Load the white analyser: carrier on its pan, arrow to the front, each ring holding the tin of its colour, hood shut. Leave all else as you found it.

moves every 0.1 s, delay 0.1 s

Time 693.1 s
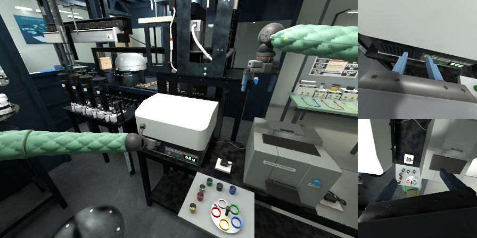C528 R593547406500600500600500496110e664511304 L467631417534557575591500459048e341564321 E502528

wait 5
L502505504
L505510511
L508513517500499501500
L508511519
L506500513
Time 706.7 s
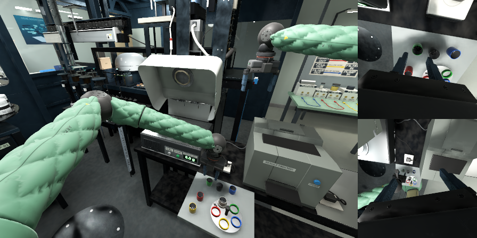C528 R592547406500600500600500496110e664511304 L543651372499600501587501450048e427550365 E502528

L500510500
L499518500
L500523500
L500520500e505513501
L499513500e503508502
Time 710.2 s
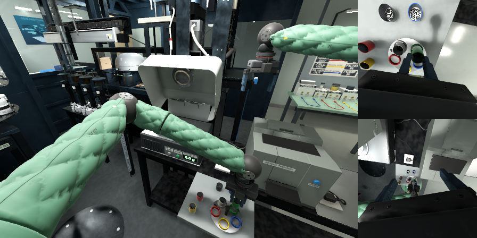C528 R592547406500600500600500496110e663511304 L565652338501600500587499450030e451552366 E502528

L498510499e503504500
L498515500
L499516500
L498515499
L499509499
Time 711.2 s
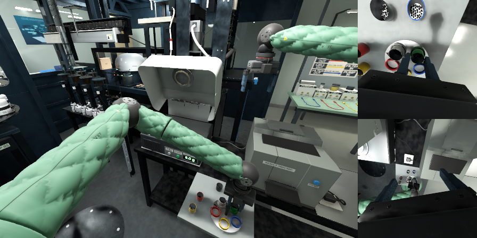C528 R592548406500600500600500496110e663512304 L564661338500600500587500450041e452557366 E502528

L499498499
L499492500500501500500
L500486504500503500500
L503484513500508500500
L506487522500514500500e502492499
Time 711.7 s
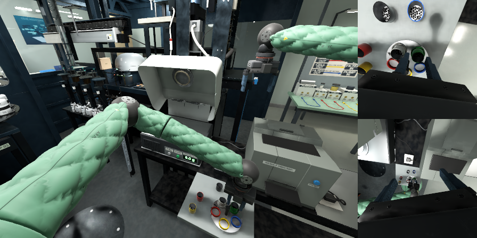C528 R592548406500600500600500496110e663512304 L564657339500600500586500449041e451555366 E502528

Re498502503 L507492526500517500500
L507495527500518500500
L507496528500518500500
L506499525500517500507
L505497520501513499500
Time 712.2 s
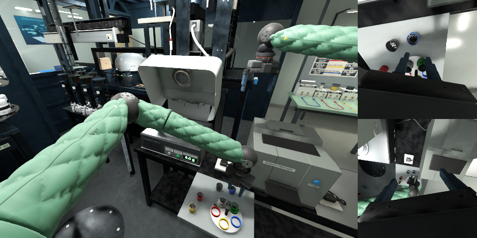C528 R592548406500600500600500496110e663512304 L569652355499600499563500423041e452553366 E502528

L502497513501508499500
L500499505
L500501501500501500500
hold
hold
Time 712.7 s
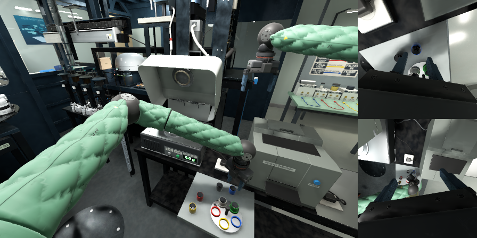C528 R592547406500600500600500496110e663512304 L570652360500600500554500416048e452553366 E502528

hold
L499505500
L499510501
L499518501501500500500
L498522501
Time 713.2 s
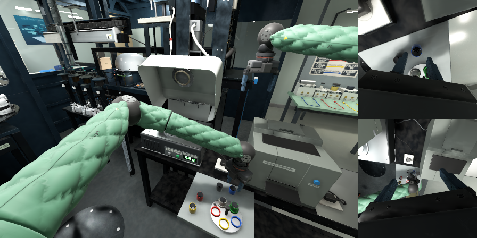C528 R592547406500600500600500496110e663512304 L570655360500600500555500416048e453555366 E502528

L499520500e504512500
L499513499e504508500
L499506499e503504500
hold
hold
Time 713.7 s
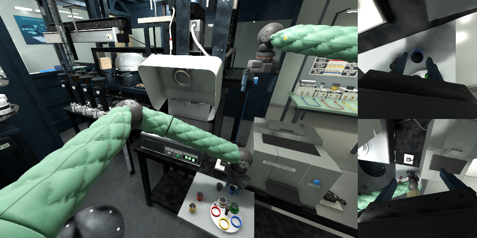C528 R592547406500600500600500496110e663512304 L570662361500600500555500416048e454559366 E502528

L499501499500500500478
hold
hold
hold
hold
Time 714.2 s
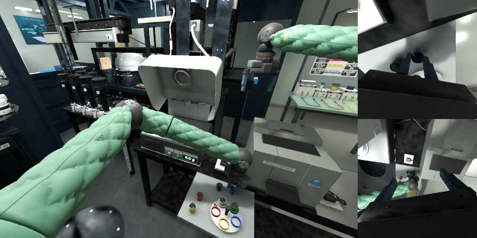C528 R592547406500600500600500496110e663512304 L570662361500600500555500416031e454559366 E502528

hold
L500499499
L500493499
L499486498
L497480494500503500500
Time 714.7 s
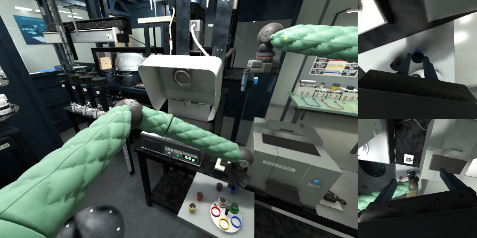C528 R592547406500600500600500496110e663512304 L570660361500600500555500416031e454558366 E502528

L496477487500506500500
L494483477500510500500e496489500
L493492470500514500500e498492500
L492498467500515500500e499497500
L491500465500516500500e500498500
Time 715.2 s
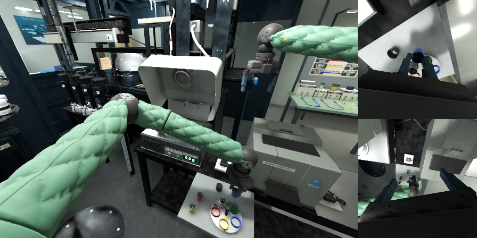C528 R592548406500600500600500496110e664512304 L568653350500600501539501408031e452553366 E502528

L491501465500516500500e503499499
L492500464499517500500e505498499
L492501466499516501500e503501500
L492500469500514500500e503500500
L493502476499510500500
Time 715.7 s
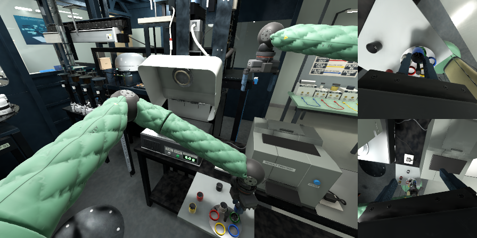C528 R592547406500600500600500496110e663511304 L563651331500600501509501400031e452549366 E502528

L495500485499506501500
L497501492500503501500
L499502497500501500500
hold
hold
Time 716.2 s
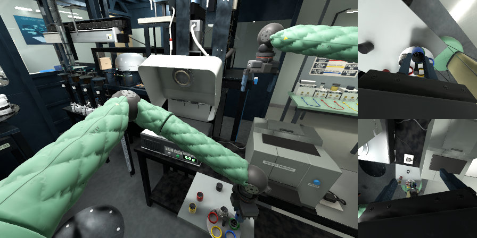C528 R592548406500600500600500496110e663512304 L562652326500600500500500400031e453549366 E502528

hold
hold
hold
L497501496500503500500
L493501492500506500500
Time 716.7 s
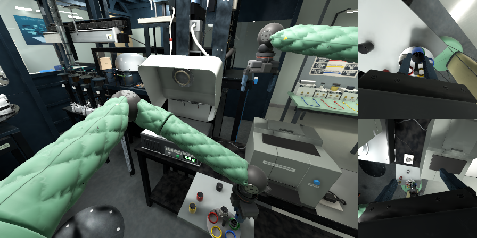C528 R592548406500600500600500496110e663512304 L562652326500600500500500400031e453550366 E502528

L487500486500511500500
L482500481500515500500
L480501479500517500500
L481502479499517501500e495496500
L485502483499513501500
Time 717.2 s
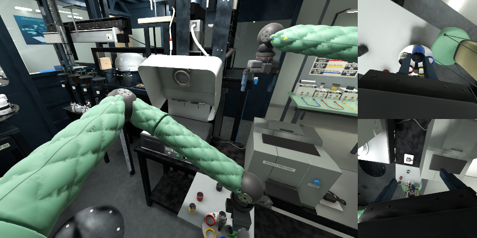C528 R592547406500600500600500496110e663512304 L555651317501600501475501403030e450548366 E502528

L490502489499508501500
L495505495
L498511498500501500500
L499516499
L499518499
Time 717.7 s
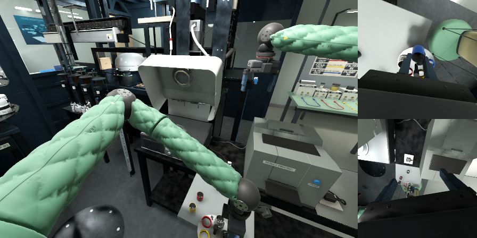C528 R592547406500600500600500496110e663512304 L551655314500600500464500407030e449548366 E502528

L500514499
L499512500
L498513500
L498512500501500500511
hold
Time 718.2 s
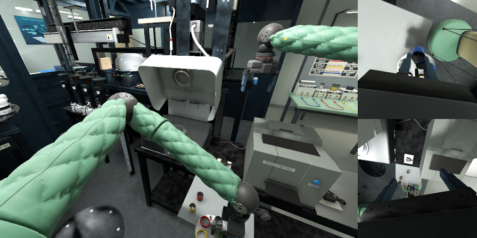C528 R592548407500600500600500496110e664512305 L552658314500600499464499407030e450552367 E502528

hold
hold
L499509503
L499502503
L500494503
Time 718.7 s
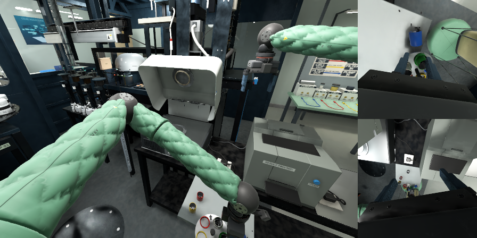C528 R592547407500600500600500496110e664512305 L551658313499600498464497407042e450552367 E502528

L499481502e497482499
L497470504
L490477514
L483489526
L477497535
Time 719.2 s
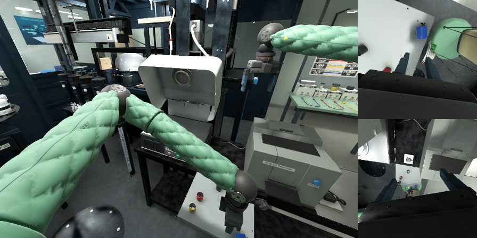C528 R592547406500600500600500496110e663512304 L548648318500600500464500407041e445544366 E502528

L474500541
L472501544e458496497
L472501543e464496495
L474503541e467499495
L476506537500500500507e470503496
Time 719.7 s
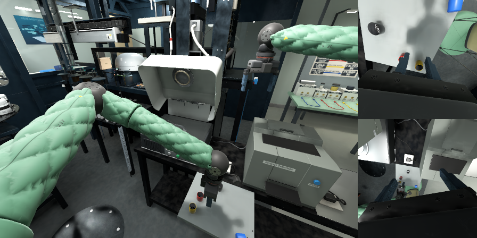C528 R592547406500600500600500496110e664511304 L534648341500600500464500407041e424541364 E502528

L482508526
L489510515
L496508505
L499503500501500500500
hold
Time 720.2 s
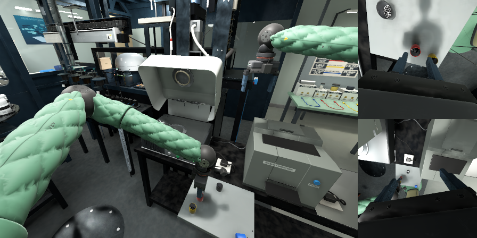C528 R592548406500600500600500496110e664512304 L528652352500600499464499407048e415544363 E502528

hold
hold
hold
hold
hold
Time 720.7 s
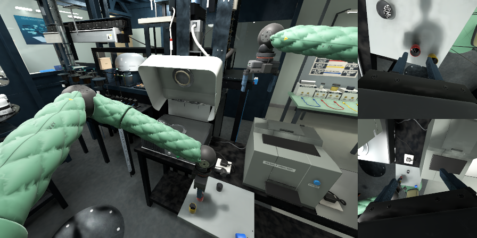C528 R592548406500600500600500496110e664512304 L528652352500600500464500407048e415544363 E502528

hold
hold
hold
hold
hold
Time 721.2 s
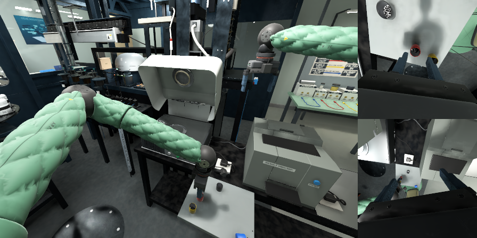C528 R592548406500600500600500496110e664512304 L528652352500600500464500407048e415544363 E502528

hold
hold
hold
hold
hold
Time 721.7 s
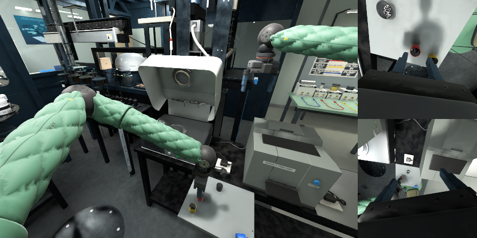C528 R592548406500600500600500496110e664512304 L528652352500600500464500407048e415544363 E502528

hold
hold
hold
hold
hold
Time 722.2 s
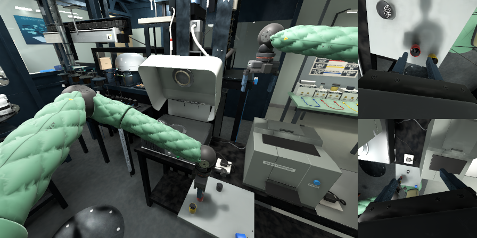C528 R592548406500600500600500496110e664512304 L528652352500600500464500407048e415544363 E502528

hold
hold
L498505502
L498510504
L498517505
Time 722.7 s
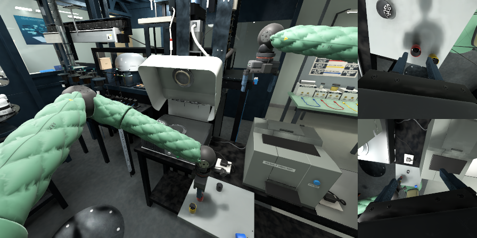C528 R592548406500600500600500496110e664512304 L528653352500600500464500407048e415545363 E502528

L498522503
L499520501
L499514500e504508501
L499508499e504502501
Le501502500
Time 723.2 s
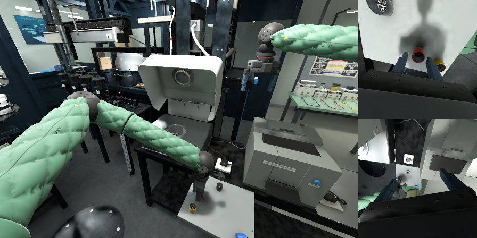C528 R592547406500600500600500496110e664511304 L527662354500600500464500407048e416550364 E502528

hold
L499501499500500500478
hold
hold
hold
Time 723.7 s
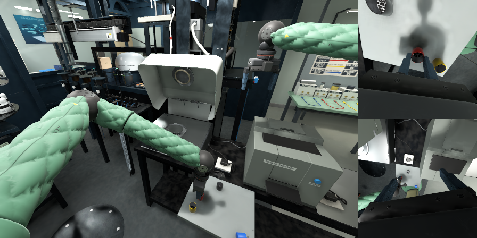C528 R592546406500600500600500496110e663511304 L527661354500600500464500407031e416549364 E502528

L499500499
L499495499
L500488497
L504482490
L508481482
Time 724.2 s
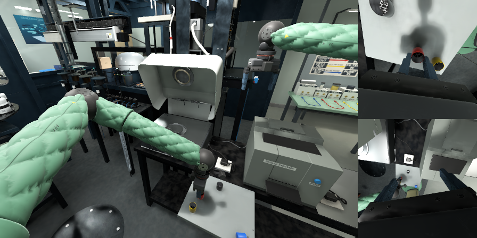C528 R592546406500600500600500496110e664511304 L528657353500600500464500407031e416547363 E502528

L513487472e515492503
L518492463e525496504
L518496462e526500504
L516498464e525504503
L512496474e519502502
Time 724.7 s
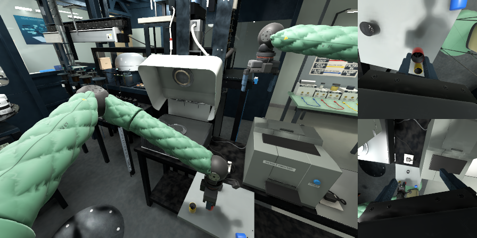C528 R592547406500600500600500496110e664512304 L536652336500600500464500407031e425545365 E502528

L507498483e512501501
L503499492
L500501497
hold
hold
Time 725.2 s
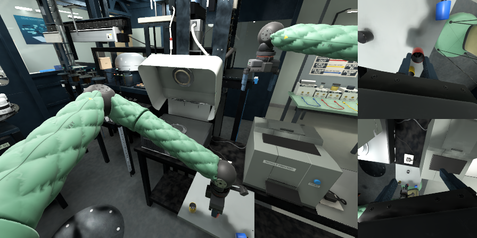C528 R592547406500600500600500496110e663511304 L539651330500600500464500407031e431544365 E502528

hold
hold
E493508
E474532
E448565
E425596
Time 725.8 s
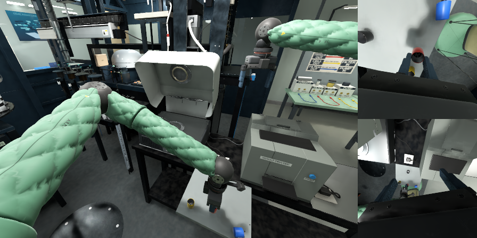C530 R586546409500600500600500499110e661510310 L536650331500600500467500406031e426543363 E500530

E412611
E414609
E431587
E458553
hold
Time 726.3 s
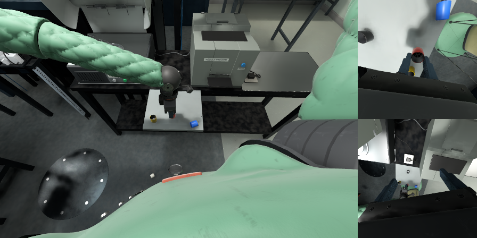C561 R504534434500600500592500540110e613499373 L490639342500600500509500400031e377532327 E476561

hold
hold
hold
hold
hold
L493501503
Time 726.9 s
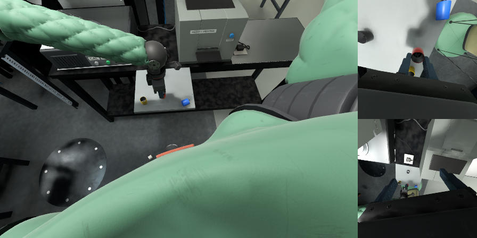C566 R490533435500600500589500547110e603498382 L482637343500600500515500401031e371531319 E472566

L485502509
L473503517
L463503522
L461504523e478500483
L465506521e483500486
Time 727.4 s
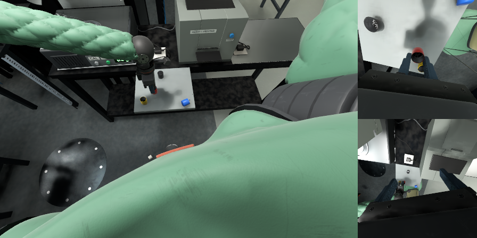C566 R490533435500600500589500547110e603498382 L469639352500600500516500401031e363531314 E472566

L478513513
L490520506
L497519502
L499515499
L499508498
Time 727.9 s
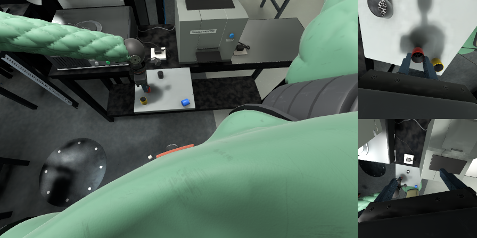C566 R490533435500600500589500546110e603498382 L461647357500600500516500401031e359535311 E472566

L500502498501500500517
hold
L500501499
hold
L500499499
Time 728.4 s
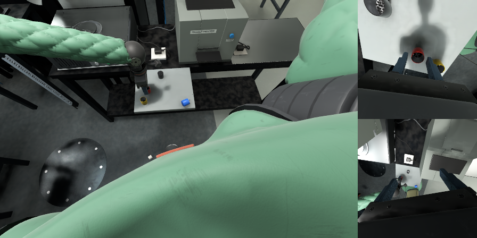C566 R490533435500600500589500547110e603498382 L461648357500600501515501401048e359536311 E472566

L500491499
L501483498e502488500
L507477497499499503500
L516475495498497506500
L529484491496495510500
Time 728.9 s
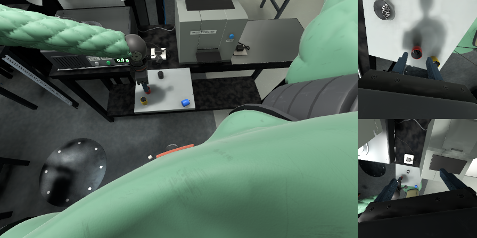C566 R490534435500600500589500547110e603498382 L464640356497600500517500401048e360532312 E472566

L539492489495494514500
L544497487495494517500e567489541
L545497486495493517500e575492539
L544496487495493517500e573497533
L545496486495493516500e572501528
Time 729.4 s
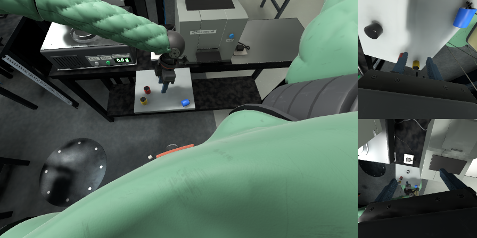C566 R490534435500600500589500546110e603498382 L485636350470595488529498404048e390524330 E472566

L545498486495493516500e571504523
L545500486494494516504e572509519
L545509485495494516500
L540516486496494514500e558533512
L530516489497496510500e536542508
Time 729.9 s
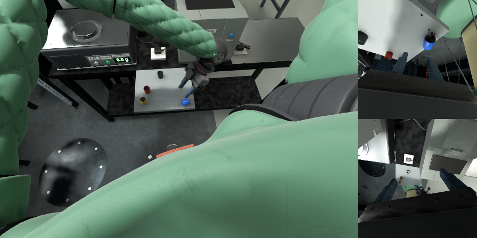C566 R490533435500600500589500547110e602498382 L510637343445580475541499409052e430527342 E472566

L518512492498498506500e520533504
L507508495e509514501
hold
hold
hold
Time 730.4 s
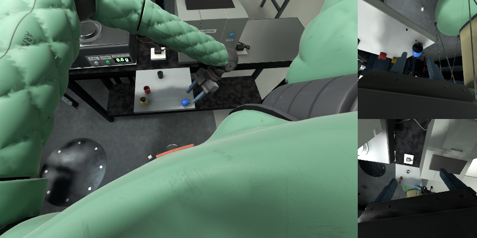C566 R490533435500600500589500547110e602497382 L517641340440574471544500410052e441539344 E472566

hold
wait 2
L497506498500499500494
L493512497
L489517496500499500500
L487519495500499500500
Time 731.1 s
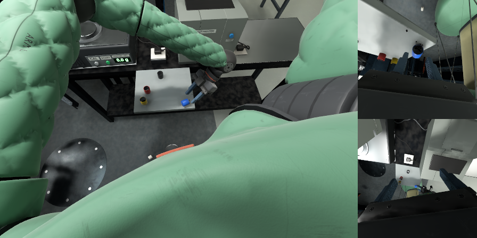C566 R490533435500600500589500547110e602498382 L515644340440574470545500411046e440541344 E472566

L488516494500499500500
L491511495
L496506497
hold
hold
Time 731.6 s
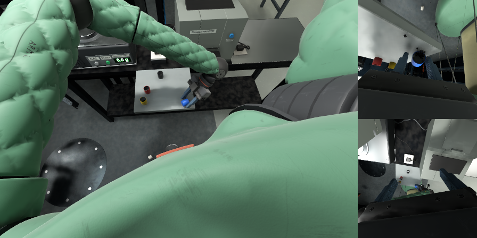C566 R490533435500600500589500547110e602497382 L510651338440574469546500411046e437545344 E472566

L499500499500500500490
hold
hold
hold
L500500499501500500490
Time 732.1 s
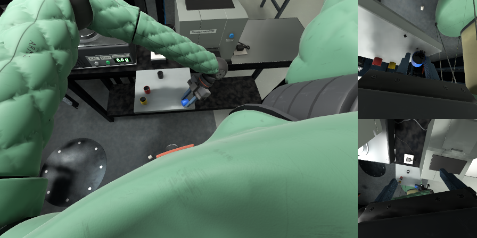C566 R490533435500600500589500547110e602497382 L510651338440574469546500411036e436545344 E472566

hold
hold
hold
L500501498500500499500
L500500499501500497500
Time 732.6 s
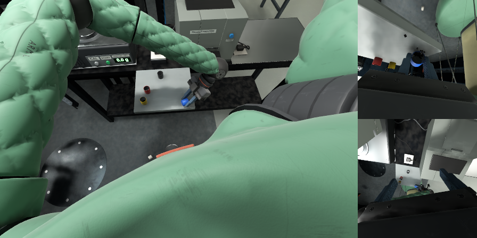C566 R490533435500600500589500547110e602498382 L510651338441575469546500411031e436545343 E472566

L500499499503500495500
L499497499505500491500e475505498
Re498502502 L499496499507499487500e460514494
L497496499508498484500e457511493
Re499500501 L497496500509498484500e459504492
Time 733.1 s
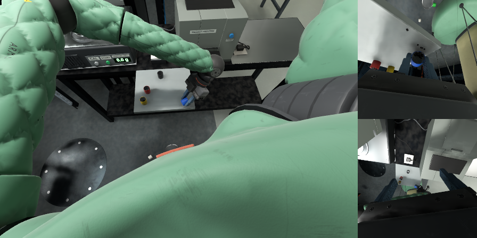C566 R490533435500600500589500546110e602498382 L510650338454586476547500412031e426547342 E472566

L498496500509498484500e462501491
L498496500509497484500e461500489
L496499499509496485500
L495496501510495485500
L494498500510495485500
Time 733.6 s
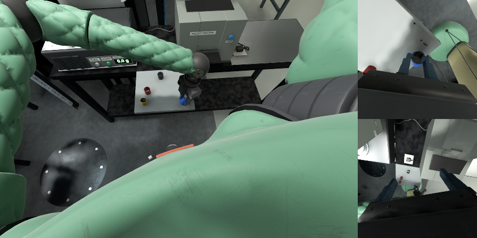C566 R490535435500600500589500546110e603498382 L509649339483598491552501415031e404549337 E472566

L494496501510494486500
L493498500510493486500
L492498500510493487500
L491498501510492487500
L491498501511492488500
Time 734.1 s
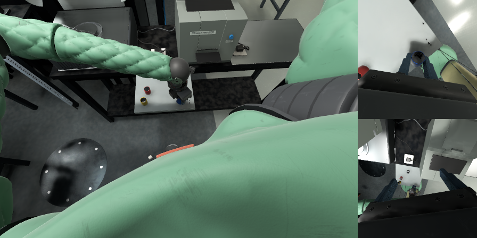C566 R490535435500600500589500547110e603498382 L505647340509599509563502422031e384553328 E472566

L491498501511491488500e468515479
L491498501511491488500
L490499501511491489500
L490499501511490490500
L490501501512490490500
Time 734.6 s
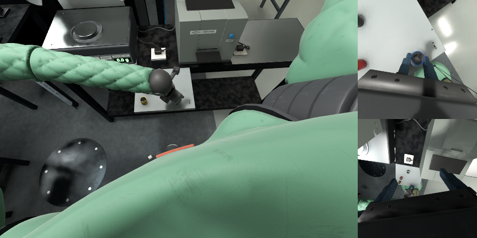C566 R490533435500600500589500547110e603498382 L500645341526591532575501434031e366562316 E472566

L489501501513490491500
L488501500512489492500
L489501501512488493500e485534475
L489501500512489493500e488533475
L489502500512490493500e489532474
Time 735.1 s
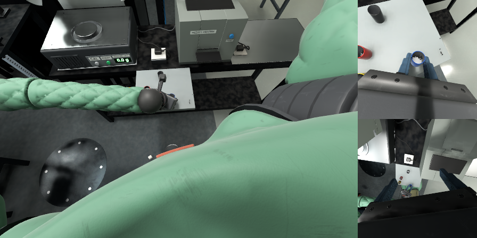C566 R490534435500600500589500547110e603498382 L494645342530576557588501452031e355581302 E472566

L492501499509492495500
L495500499506495497500
L497501500
L499501500501499499500
hold
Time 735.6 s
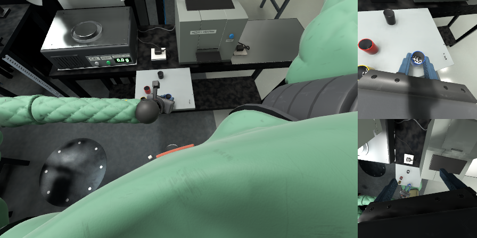C566 R490534436500600500589500547110e603498383 L491645342529567568592500461031e352592293 E472566

L500501499
hold
hold
hold
hold
